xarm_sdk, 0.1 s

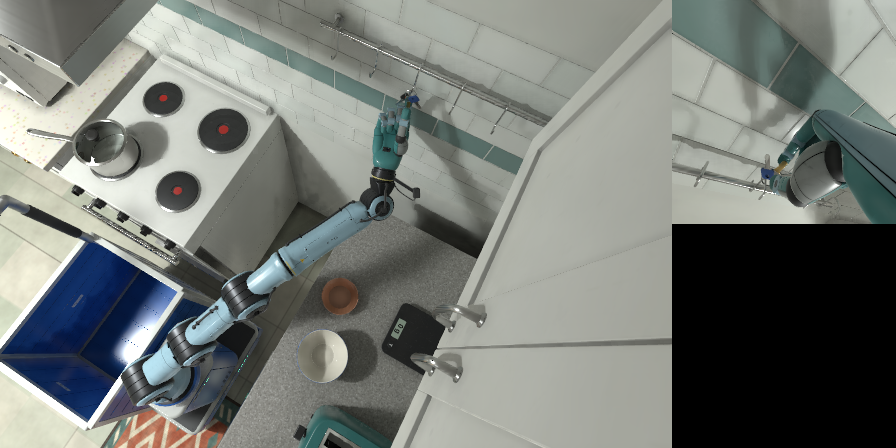R 603 933 1367, -8 27 96, -26 92 -28, 5, tips 18 39 148, 18 72 149, 7 51 88, -12 48 79, -25 46 71. Camera 725 363 2174, -15 27 -95, 87 49 0
arm.set_servo_cartesian([602.9, 932.9, 1367.0, -16.3, 0.1, 16.0])
arm.set_gripper_position(38)
arm.move_thumb(18.0, 39.1, 148.0)
arm.move_index(18.4, 72.5, 149.3)
arm.move_middle(7.1, 51.5, 88.3)
arm.move_ring(-11.7, 48.0, 78.9)
arm.move_little(-24.8, 46.3, 71.0)

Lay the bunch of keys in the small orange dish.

arm.set_servo_cartesian([603.1, 931.0, 1367.6, -16.2, 0.1, 16.0])
arm.set_gripper_position(0)
arm.move_thumb(19.0, 51.1, 145.0)
arm.move_index(20.4, 61.5, 146.2)
arm.move_middle(7.1, 51.5, 85.3)
arm.move_ring(-11.7, 48.0, 75.9)
arm.move_little(-24.8, 46.3, 69.0)
